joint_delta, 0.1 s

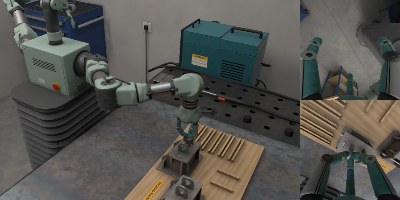R joints 76 137 -76 86 -112 112 -85, -13 -718 162, 10 0 -100, -99 1 -10, 2, tips 0 -11 146, 6 5 145, -6 5 145. L joints 136 56 -98 113 -106 138 -82, 348 289 330, 0 0 -100, 0 -100 0, 142, tips 0 82 147, 71 -41 147, -71 -41 147. Torso joints 327. Base. Camera -881 -1075 911, 72 44 -54, 53 -85 0

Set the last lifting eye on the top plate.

R504503498503499497501503t500517490i483488487m516489488 L500500500501500500500500 B500500500
